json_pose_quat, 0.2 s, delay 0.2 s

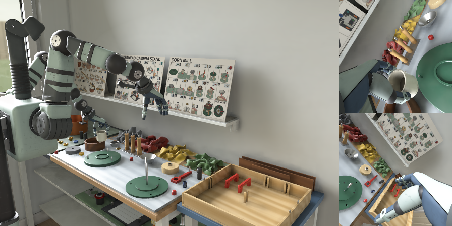R 368 -424 372, 0 0 -100, 100 0 0, 81, tips 13 -10 103, 18 89 104, 3 89 105, -11 90 102. L 503 154 134, 0 0 -100, -93 36 0, 51, tips 13 -8 104, 20 -70 105, 5 -71 105, -8 -36 47. Base. Camera -376 -1211 657, 70 66 -25, 68 -73 -1
{"right": {"position": [0.368, -0.424, 0.372], "rotation": [0.001, -0.707, -0.707, 0.000], "gripper": 0.081, "thumb": [0.013, -0.010, 0.103], "index": [0.018, 0.089, 0.104], "middle": [0.003, 0.089, 0.105], "ring": [-0.011, 0.090, 0.102]}, "left": {"position": [0.503, 0.154, 0.134], "rotation": [0.001, -0.565, 0.825, 0.000], "gripper": 0.051, "thumb": [0.013, -0.008, 0.104], "index": [0.020, -0.070, 0.105], "middle": [0.005, -0.071, 0.105], "ring": [-0.008, -0.036, 0.047]}, "base": [0.000, 0.000, 0.000]}

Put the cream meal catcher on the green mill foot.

{"right": {"position": [0.368, -0.425, 0.372], "rotation": [0.002, -0.707, -0.707, 0.000]}, "left": {"position": [0.457, 0.088, 0.127], "rotation": [0.000, -0.546, 0.838, 0.001], "gripper": 0.036, "thumb": [0.014, -0.028, 0.102], "index": [0.019, -0.060, 0.105], "middle": [0.005, -0.061, 0.103]}}
